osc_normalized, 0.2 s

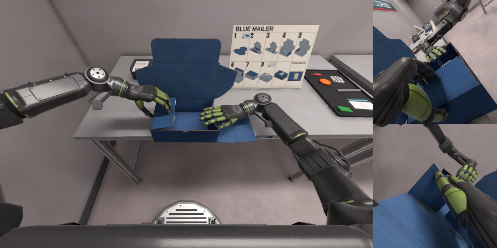R 450 -126 824, -15 61 -78, -26 74 63, 28, tips 55 104 74, 27 140 101, 5 153 101, -17 144 98, -40 122 86. L 461 108 916, 0 -40 -92, 0 92 -40, 60, tips 15 -9 124, 21 -84 125, 4 -85 125, -12 -85 122, -27 -87 109. Base. Head 0 52. Camera 96 0 1309, 62 0 -79, 0 -100 0

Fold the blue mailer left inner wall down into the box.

[0.000, 0.000, 0.000, 0.000, 0.000, 0.000, 0.48, 0.000, 0.000, 0.000, -0.002, 0.006, -0.005, 0.000, 0.000, 0.000, 0.000, 0.000, 0.000, 0.006, 0.006, -0.001, -0.007, -0.006, -0.058, 0.014, -0.001, 0.000, -0.25, 0.000, 0.000, 0.000, 0.000, 0.000, 0.000, 0.000, 0.000, 0.000, 0.000, 0.000, 0.000, 0.000, 0.000, 0.000, 0.000, 0.000, 0.000, 0.000, 0.000]
